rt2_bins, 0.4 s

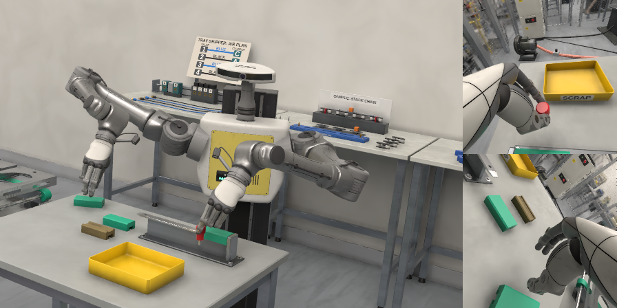R 440 -424 78, 2 -20 -98, 100 -1 3, 54, tips 13 15 134, 25 86 136, 7 86 136, -11 44 71. L 739 -39 105, -2 -42 -91, -100 6 0, 10, tips 15 -32 134, 18 -68 135, 7 -49 67, -11 -47 60. Camera 2312 161 693, -97 -9 -24, -11 99 8

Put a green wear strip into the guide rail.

0 88 112 110 110 131 139 120 128 128 128 128 128 128 128 128 128 128 128 128 128 128 128 128 128 128 255 128 128 128 128 128 128 128 128 128 128 128 128
